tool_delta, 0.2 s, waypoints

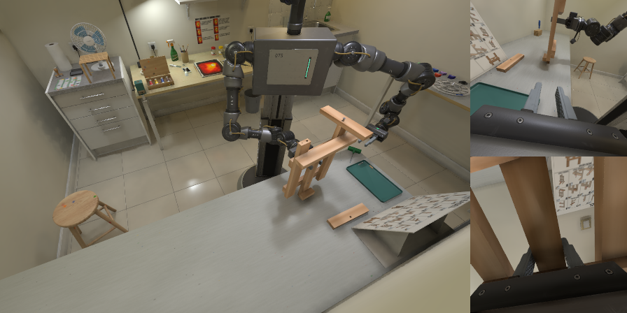R 345 724 632, 50 -1 -86, 86 0 50, 48. L 701 822 874, -80 28 -52, -53 7 85, 28. Base. Camera 975, -1 73 69, 100 2 0

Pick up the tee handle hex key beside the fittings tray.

R505500499500501500490 L494506495511505496500 B500500500
